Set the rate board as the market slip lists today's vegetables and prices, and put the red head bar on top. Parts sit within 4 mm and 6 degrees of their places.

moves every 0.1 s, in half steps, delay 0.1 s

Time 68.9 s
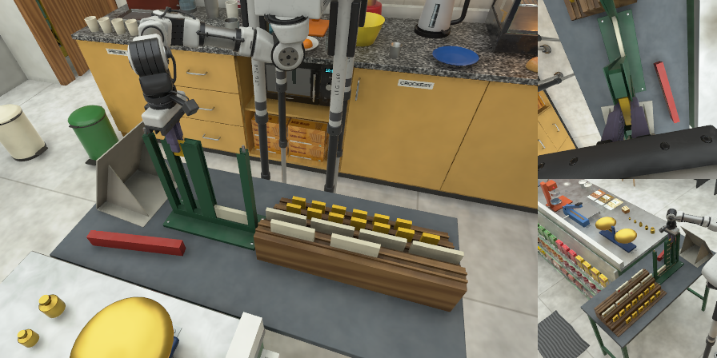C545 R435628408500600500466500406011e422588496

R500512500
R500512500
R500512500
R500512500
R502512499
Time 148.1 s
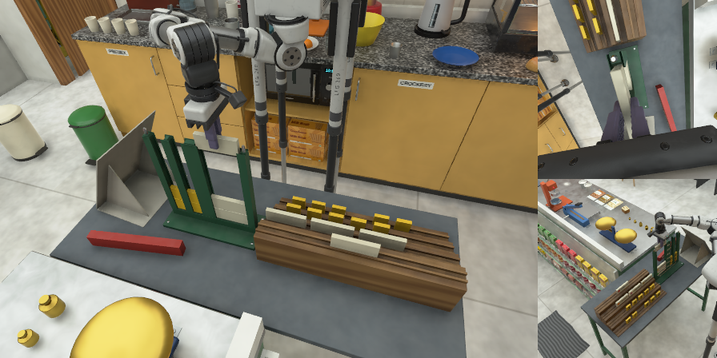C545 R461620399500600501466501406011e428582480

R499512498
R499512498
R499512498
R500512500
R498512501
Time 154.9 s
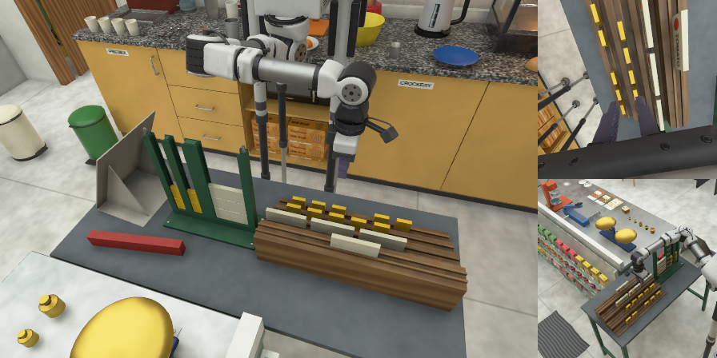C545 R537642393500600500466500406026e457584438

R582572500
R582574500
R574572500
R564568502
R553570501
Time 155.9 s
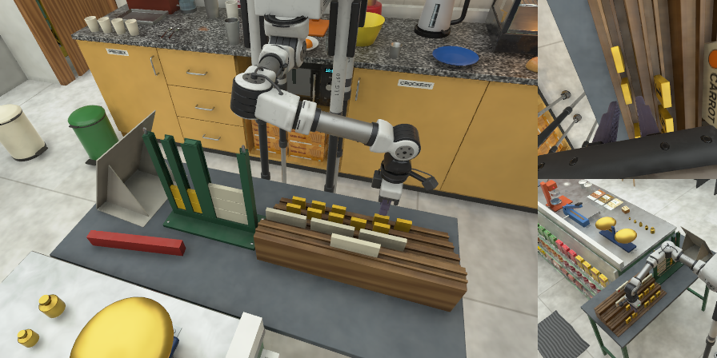C545 R567680393500600500466500406026e482602421

R500538500
R499534498
R499532498
R499528498
R500522500
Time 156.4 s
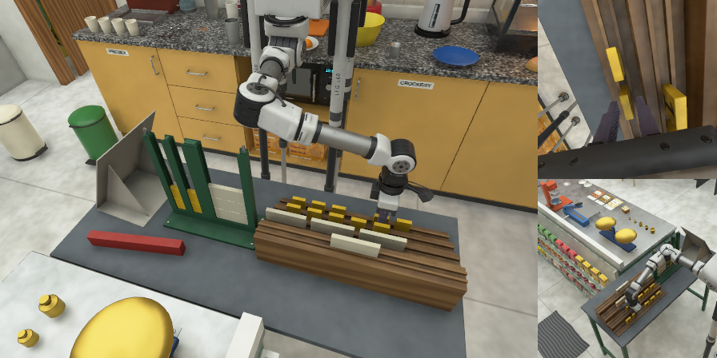C545 R567690393500600500466500406026e484607420

R500516500
R500508500
hold
hold
R500500500500500500474
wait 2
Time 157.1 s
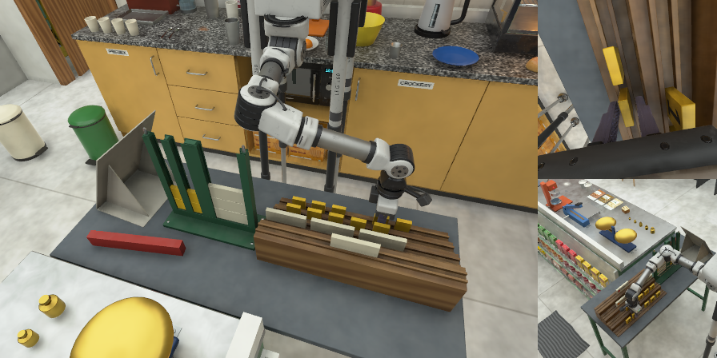C545 R567693393500600500466500406026e484609420

hold
hold
hold
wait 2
R499494498
R499488498
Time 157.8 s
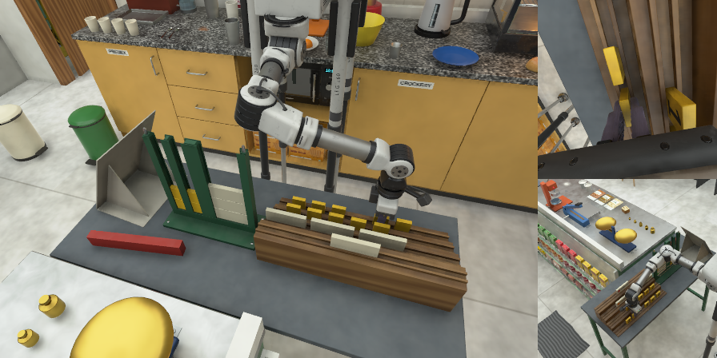C545 R567693393500600500466500406011e484609420

R499478498
R499470498
R499458498
R500448500
R496436501
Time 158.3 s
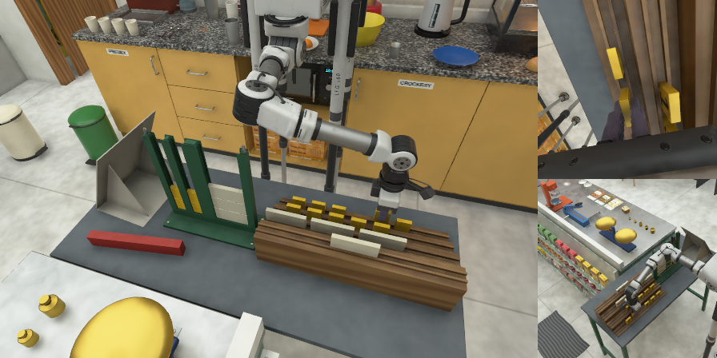C545 R567685392500600500466500406011e483606420

R492428503
R484422503
R476422504
R465424501
R454426501
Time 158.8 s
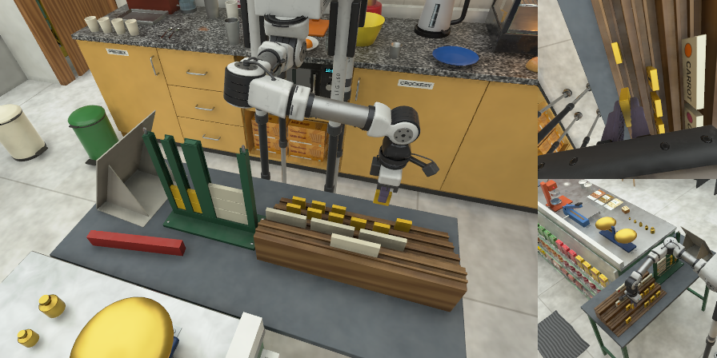C545 R563665393500600500466500406011e479596423

R441428501
R430428500
R423426503
R417426505
R415426505
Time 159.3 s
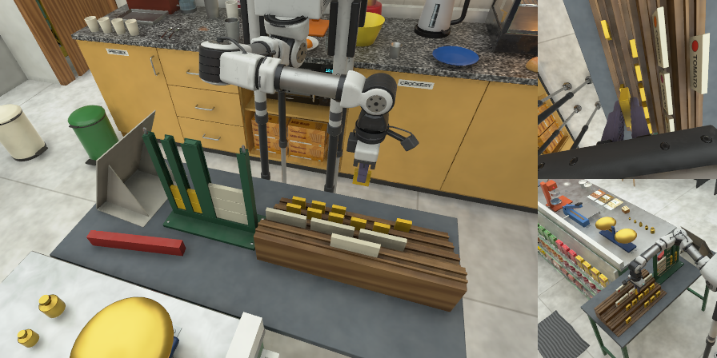C545 R545645393500600500466500406011e465586432

R415426505
R415428504e451482548
R415426504
R417426503
R419426504
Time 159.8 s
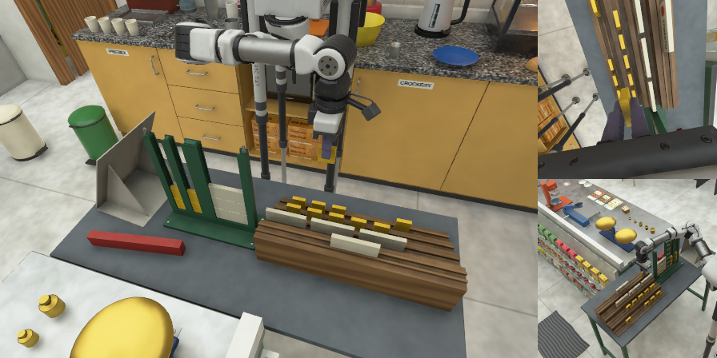C545 R522626395500600500466500406011e451579446

R417428505
R413432506
R408440510
R405450511
R399464513
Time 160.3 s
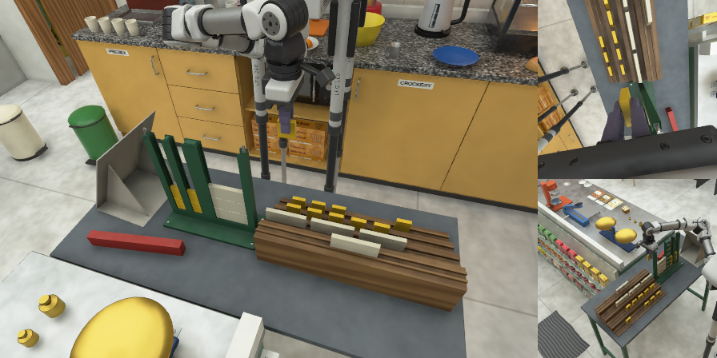C545 R499608397500600500466500406011e441575459

R393476515
R390488518
R391496522
R391500522
R394500517e479502556
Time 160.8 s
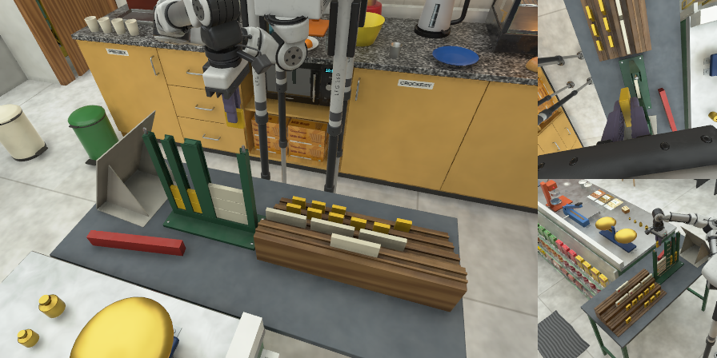C545 R471603401500600500466500406011e432578474

R400500517e488486557
R409496518e489490548
R419496517
R429500514
R441508512
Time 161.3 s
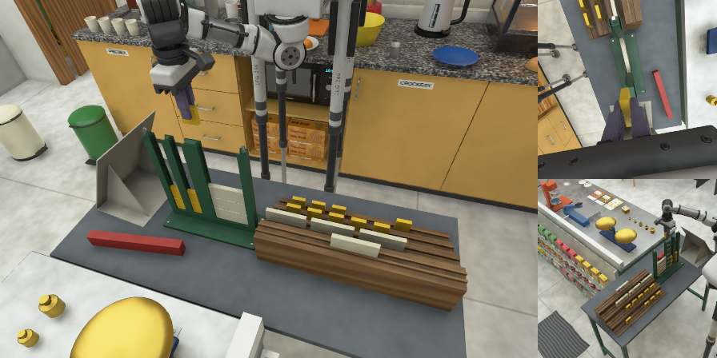C545 R446603406500600500466500406011e427578487

R453516510
R466526505
R474534505e496504518
R482538504e499492523
R491534503e499496517
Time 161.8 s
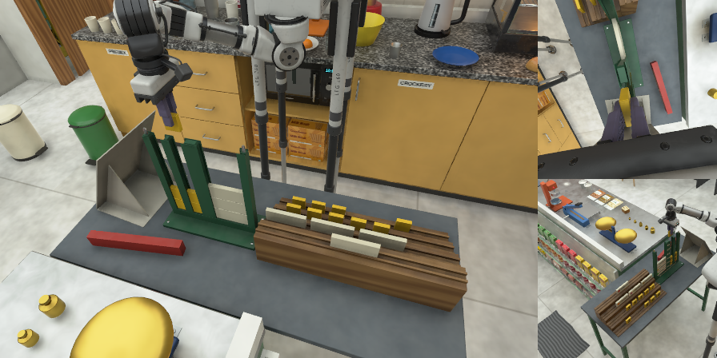C545 R436609408500600500466500406011e425581492

R496526501
R500518500
hold
hold
hold
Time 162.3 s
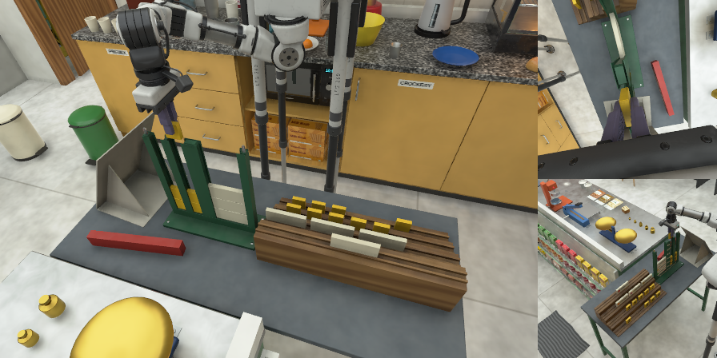C545 R435614408500600500466500406011e425581494

R500502500
R502508499
R502512499
R502512499
R500512500
R500512500
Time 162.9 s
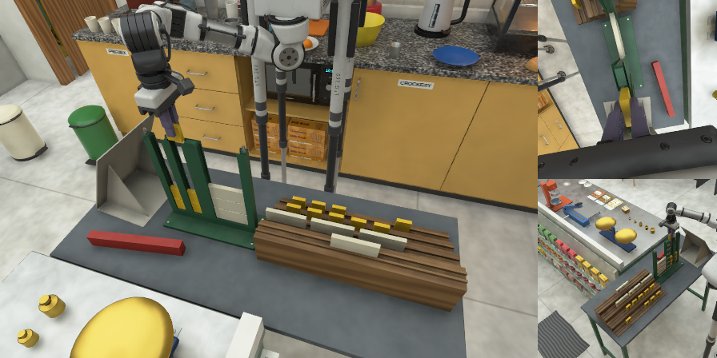C545 R436616408500600500466500406011e424582494

R500512500
R500512500
R500514500
R500512500
R500512500
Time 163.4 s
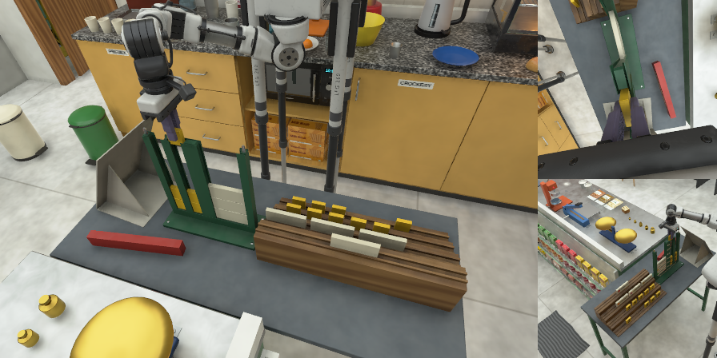C545 R436619408500600500466500406011e424584495

R497512499
R497512499
R500512500
R500512500
R500512500
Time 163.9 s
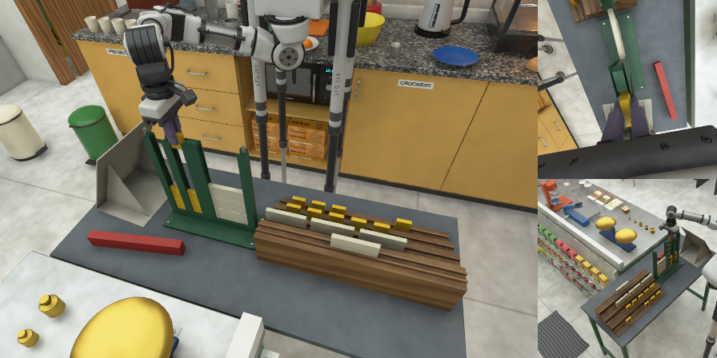C545 R435623408500600500466500406011e423585495

R499512498
R499512498
R499512498
R499512498
R499512498
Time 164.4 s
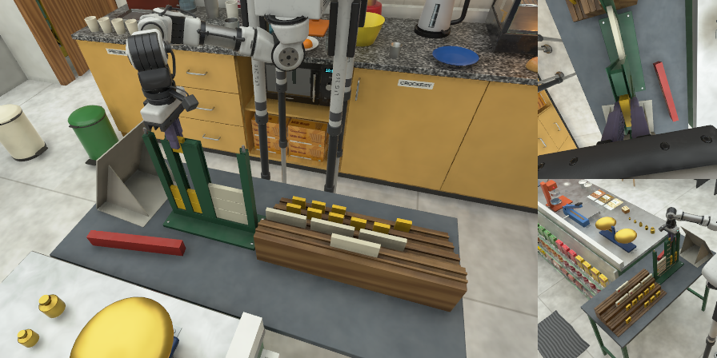C545 R435626408500600500466500406011e422587495

R499514498
R499514498
R499512498
R499512498
R501512497
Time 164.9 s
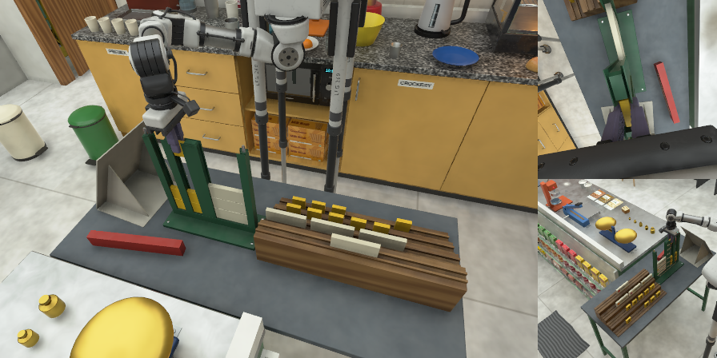C545 R435629408500600500466500406011e422588496

R501512497
R499512498
R499512498
R500514500
R500514500
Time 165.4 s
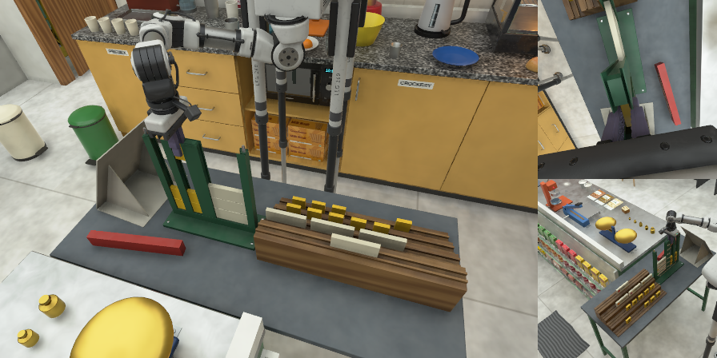C545 R436632408500600500466500406011e422590496

R500512500
R500510500
hold
hold
hold
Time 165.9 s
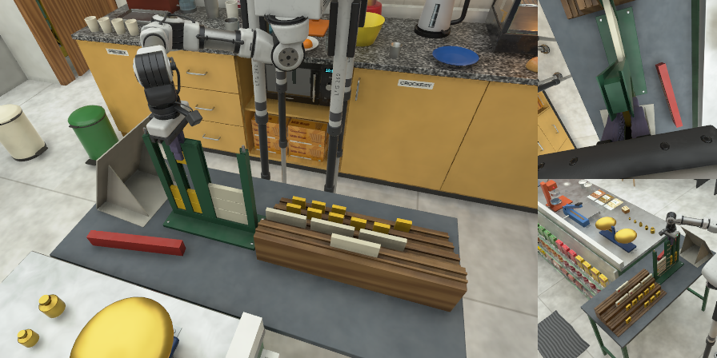C545 R436635408500600500466500406011e421591496

R500500500500500500515
hold
hold
hold
hold
hold
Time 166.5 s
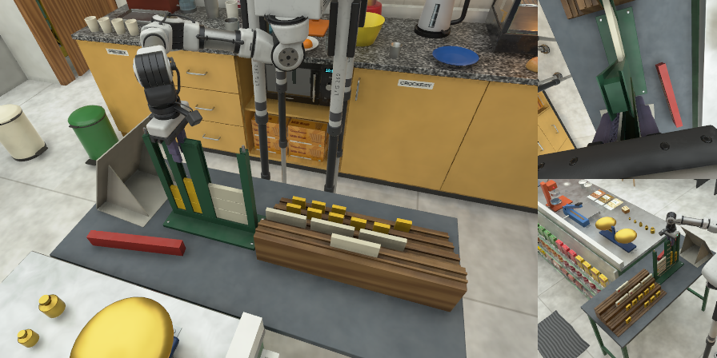C545 R436635408500600500466500406026e421591496

R500496500
R500490500
R500480500
R500468500
R500454500
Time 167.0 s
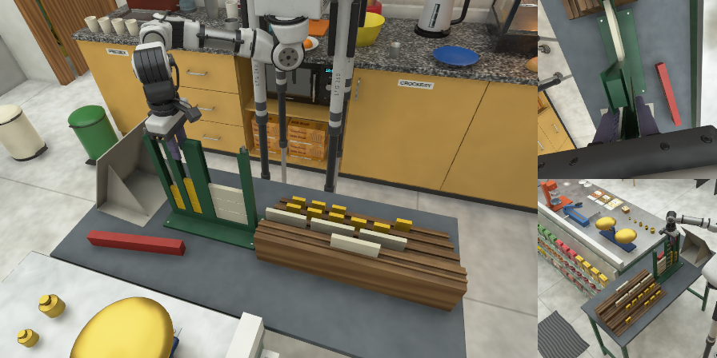C545 R436632408500600500466500406026e421590496

R500444500
R502442499
R500448500
R500460500
R500474500
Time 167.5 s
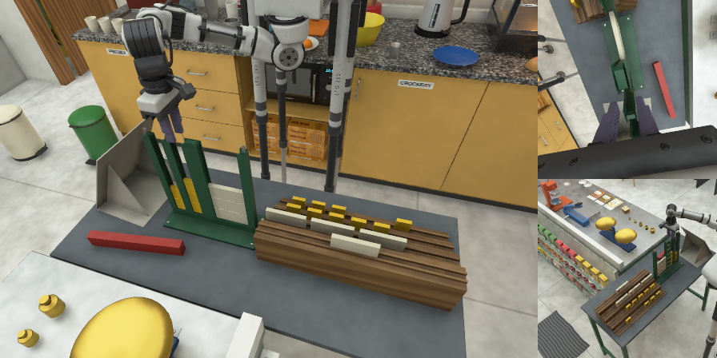C545 R436618408500600500466500406026e424584495

R500486500
R500494500
hold
hold
R504498499
R509494497
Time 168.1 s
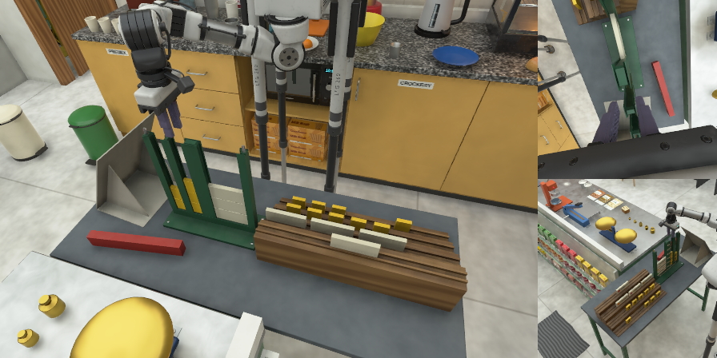C545 R436615408500600500466500406026e424582494

R519490494
R530488490
R544488485
R553488482
R567492479
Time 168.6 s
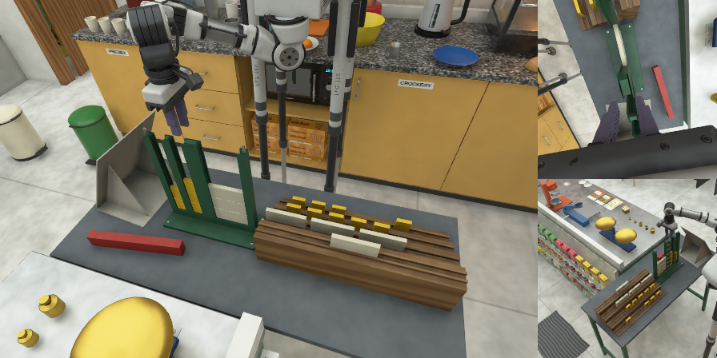C545 R442612406500600500466500406026e426580491

R581496477
R592498471
R599498469
R605498469
R607498468
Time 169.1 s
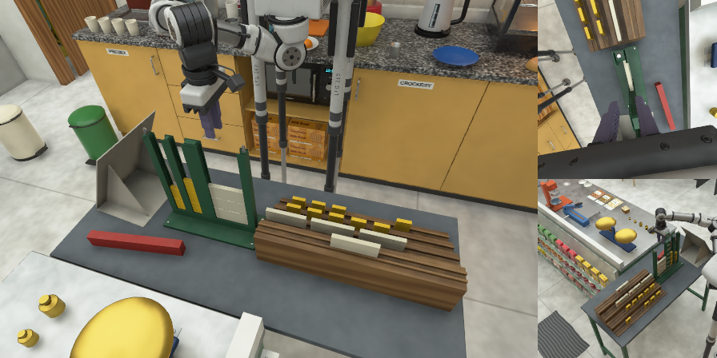C545 R464611399500600500466500406026e431576480

R606498470
R604502471
R595508474e531512435
R587514477e529520435
R580524479
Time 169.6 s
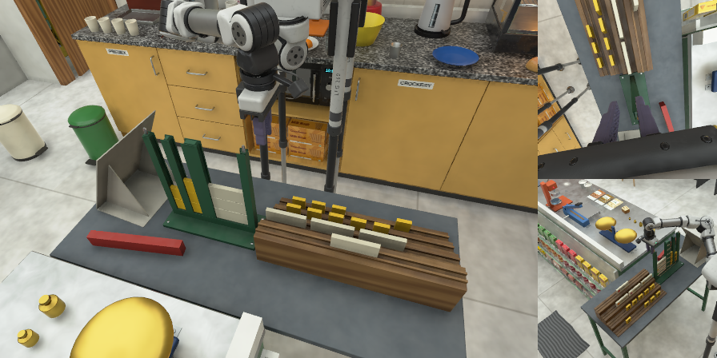C545 R492611392500600500466500406026e440573463

R576534483
R573546486
R570558487
R568570490
R571576493
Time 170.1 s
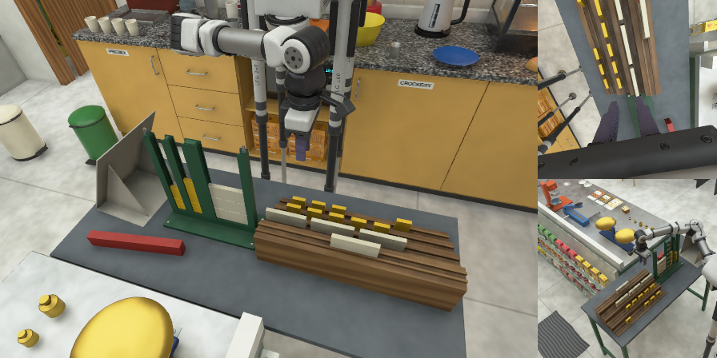C545 R512622387500600500466500406026e448577450

R574580494
R576580493
R574580494
R572580495
R566580495
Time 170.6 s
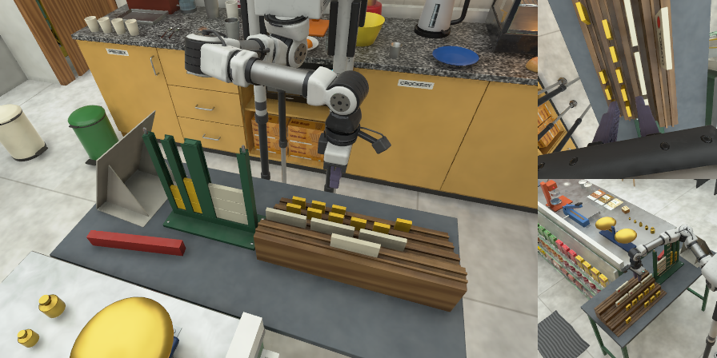C545 R531643385500600501466500406026e458585437

R560578497
R548576499
R538576500
R525572498
R514564497
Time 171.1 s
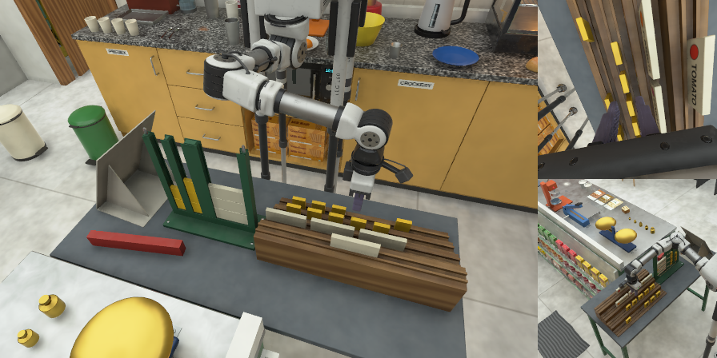C545 R546664385500600501466500406026e467594428

R506554500
R503544501
R501536502
R498530501
R500530500
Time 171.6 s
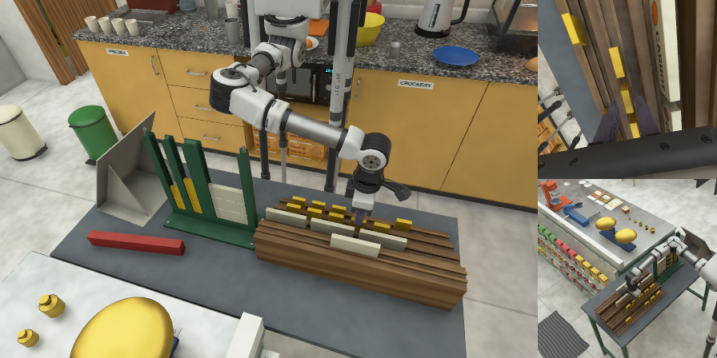C545 R548678385500600500466500406026e469601426

R500530500
R499522498
R499514498
R500508500
hold
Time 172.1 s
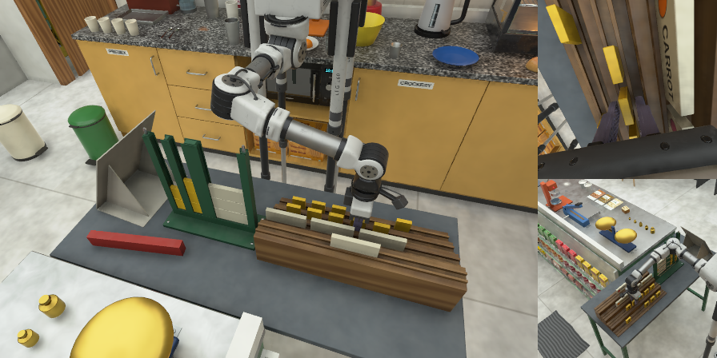C545 R548684384500600500466500406026e470605425

hold
R500500500500500500474
hold
hold
hold
hold
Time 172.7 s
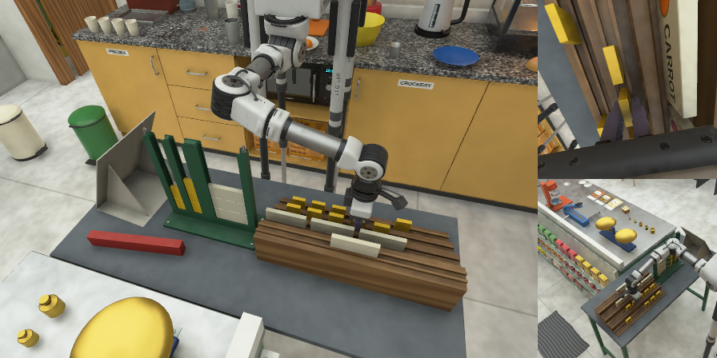C545 R548685384500600500466500406012e470605425

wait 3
R500494500
R500488500
R500478500
R500472500
R500460500
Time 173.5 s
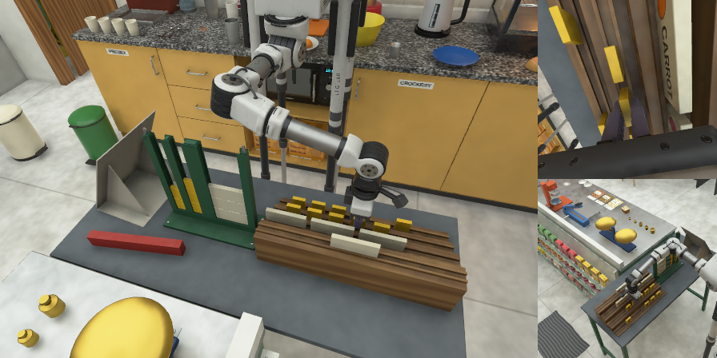C545 R548682384500600500466500406011e470604426

R500450500
R500438500
R496428499
R485420501
R475416502
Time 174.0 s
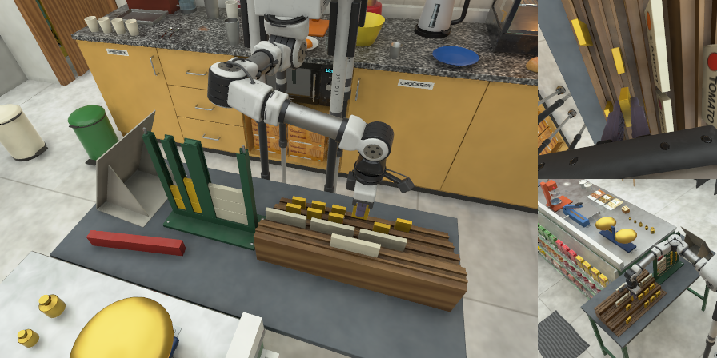C545 R547668384500600500466500406011e469596427

R468416505
R458420508
R446424508
R436424509
R429424509
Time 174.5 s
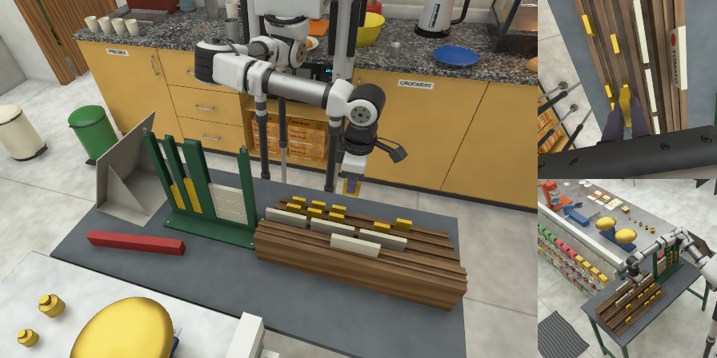C545 R537646386500600500466500406011e461586435

R427426510
R427426510
R427424510
R424422511
R422424514
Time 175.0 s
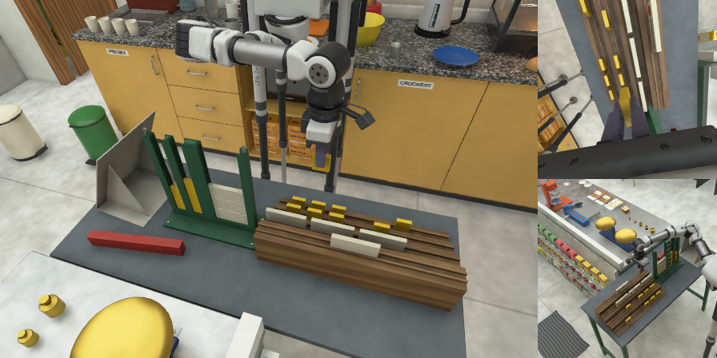C545 R518626388500600500466500406011e450578447

R419432517
R417440516
R411448517
R405456517
R401468521
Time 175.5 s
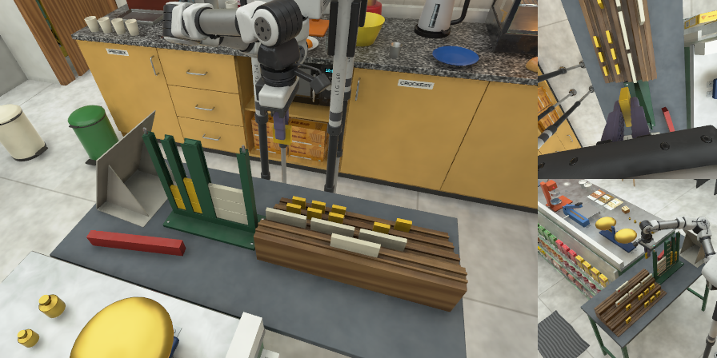C545 R496608392500600500466500406011e442573461

R400478523
R397488526
R394492530
R394498530
R396500531
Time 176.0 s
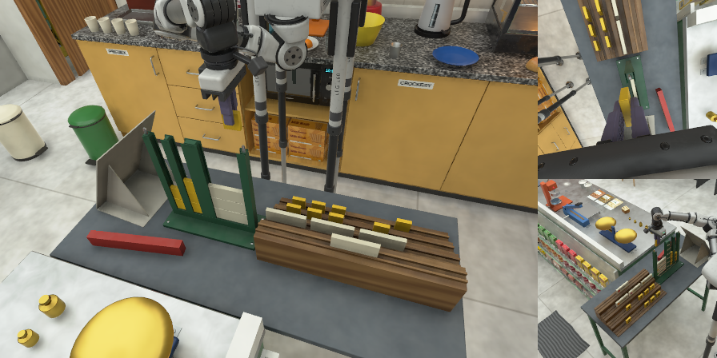C545 R469603399500600500466500406011e432575475

R396500531
R398498530
R402500529e489500548
R410500526e497486547
R424502524e498490537
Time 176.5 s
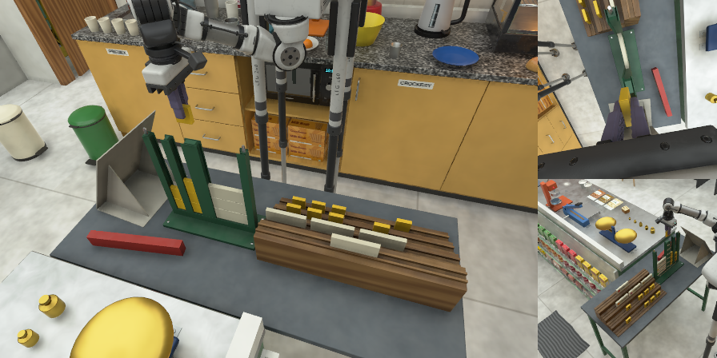C545 R442603407501600500466500406011e427579489

R435504520
R448510513
R457518510
R469526508
R477532508
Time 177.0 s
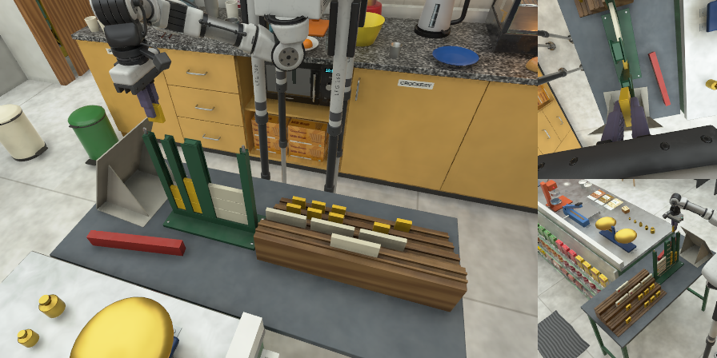C545 R426605412500600500466500406011e425579496

R487536504
R492534503
R496526501
R499516503
R501508502
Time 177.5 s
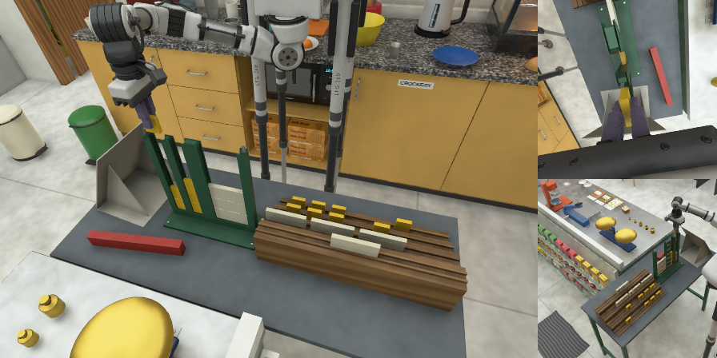C545 R422613413500600500466500406011e423584498

hold
hold
hold
R500502500
R502508499
R502512499
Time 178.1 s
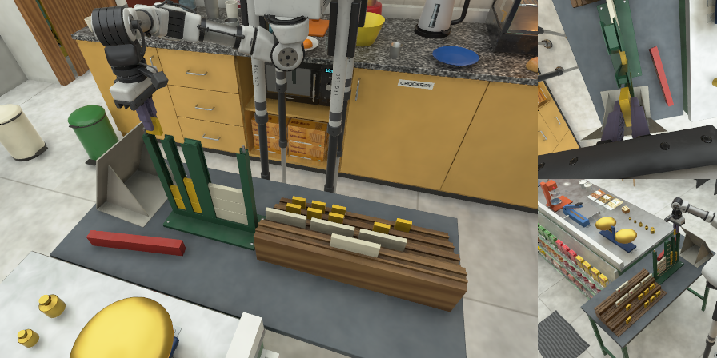C545 R422614413500600500466500406011e423584499

R500512500
R501510502
R501510502
R500512500
R500512500
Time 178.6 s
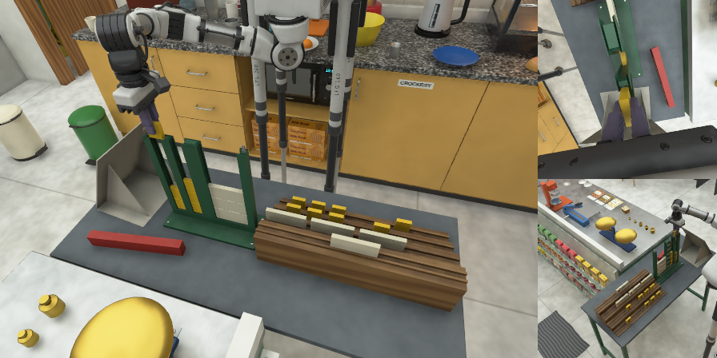C545 R422618413500600500466500406011e422586499

R500512500
R500512500
R500512500
R500512500e501496508
R500510500e503492508
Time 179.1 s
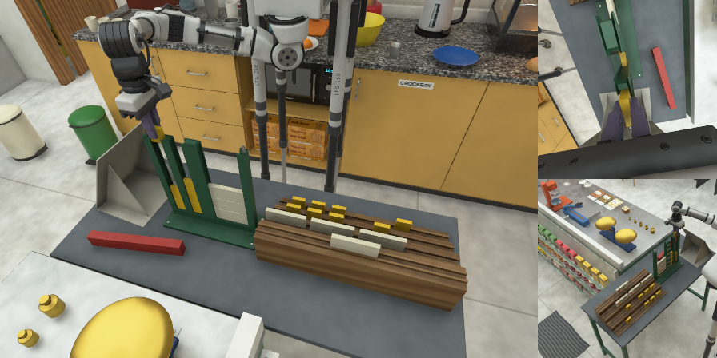C545 R422621413500600500466500406011e422588500

R500510500e502492506
R500512500e501496504
R500512500e502494506
R500512500e501496504
R500510500e501498502
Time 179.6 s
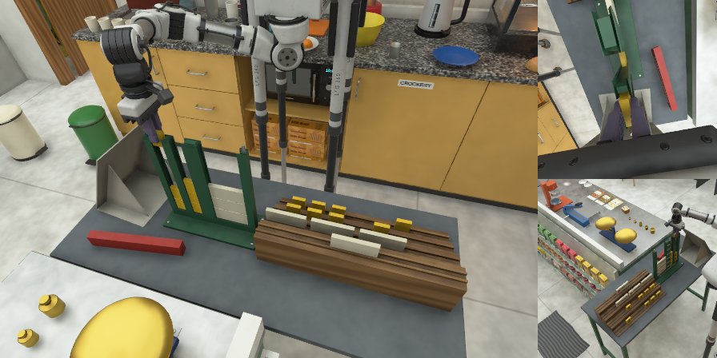C545 R422624413500600500466500406011e422586501

R500510500
R500512500
R500512500
R500512500
R499510498
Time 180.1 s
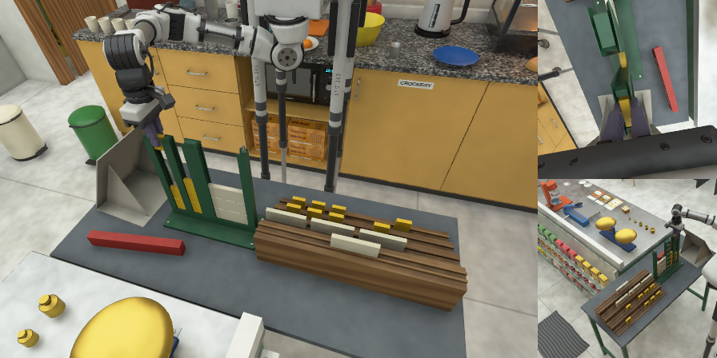C545 R422627413500600500466500406011e422586502

R499510498
R500512500
R500512500
R500512500
R500512500
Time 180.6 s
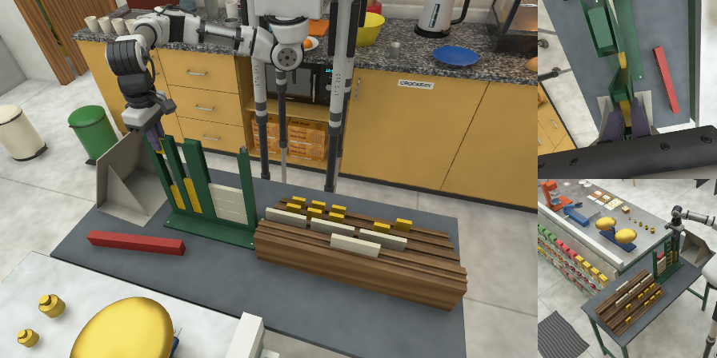C545 R422630413500600500466500406011e422588502

R500512500
R500512500
R500512500
R500510500
R500506500
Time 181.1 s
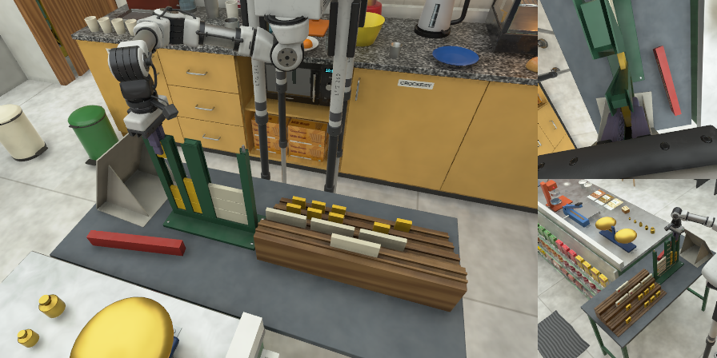C545 R422633413500600500466500406011e421589502

hold
hold
R500500500500500500515
hold
hold
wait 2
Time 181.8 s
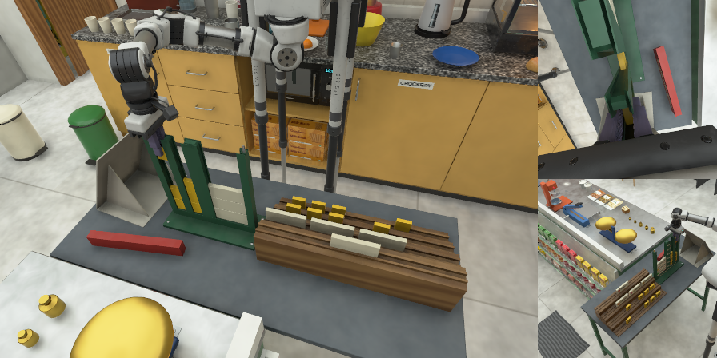C545 R422634413500600500466500406022e421590502

hold
hold
R500494500
R500488500
R500474500
